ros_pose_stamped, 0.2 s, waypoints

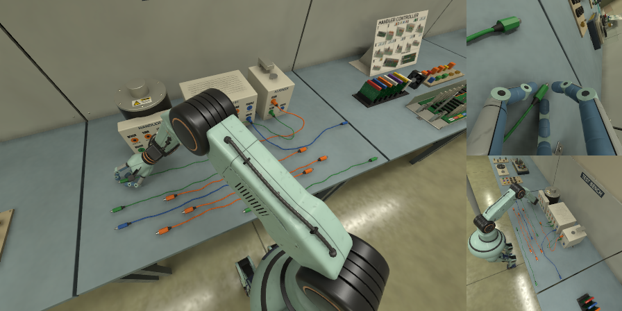R 516 457 21, 5 82 -58, 88 23 41, 28, tips 0 -21 147, 19 11 147, -19 11 147. Base. Head -22 55. Camera 39 183 670, 53 -21 -82, -38 -93 0
pose: {position: {x: 0.5158, y: 0.4570, z: 0.0212}, orientation: {x: -0.468, y: -0.754, z: -0.405, w: 0.219}}
gripper: {position: 0.0280}
thumb: {thumb_x: 0.0000, thumb_y: -0.0215, thumb_z: 0.1467}
index: {index_x: 0.0194, index_y: 0.0114, index_z: 0.1469}
middle: {middle_x: -0.0191, middle_y: 0.0113, middle_z: 0.1468}
base: {forward: 0.0000, left: 0.0000, turn_left: 0.000}
head: {pan: -0.385, tilt: 0.961}

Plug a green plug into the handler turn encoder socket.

pose: {position: {x: 0.5161, y: 0.4569, z: 0.0187}, orientation: {x: -0.469, y: -0.754, z: -0.405, w: 0.219}}
gripper: {position: 0.0292}
thumb: {thumb_x: 0.0000, thumb_y: -0.0232, thumb_z: 0.1472}
index: {index_x: 0.0192, index_y: 0.0114, index_z: 0.1468}
middle: {middle_x: -0.0190, middle_y: 0.0113, middle_z: 0.1469}
base: {forward: 0.0000, left: 0.0001, turn_left: 0.000}
